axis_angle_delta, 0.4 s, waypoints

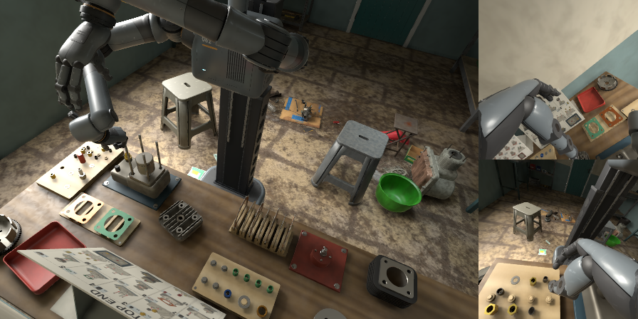R 419 -310 45, -2 -35 -94, -94 31 -10, 12, tips 17 27 124, 25 66 125, 6 44 75, -13 40 67. L 580 -112 455, 0 0 -100, -100 0 0, 96, tips 17 13 122, 29 -106 123, 6 -107 125, -18 -107 121. Base. Camera 946 400 832, -65 -24 -72, -43 90 9

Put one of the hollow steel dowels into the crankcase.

right position: 0.1 -1.4 -1.6; rotation: 0.68 -0.73 -0.07 0.5; gripper: 0.0; thumb: 0.1 1.1 -0.2; index: -0.1 -1.2 -0.3; middle: 0.0 0.0 -0.1; ring: 0.0 0.0 -0.2
left position: 0.0 0.0 0.0
base: 0.0 0.0 0.0
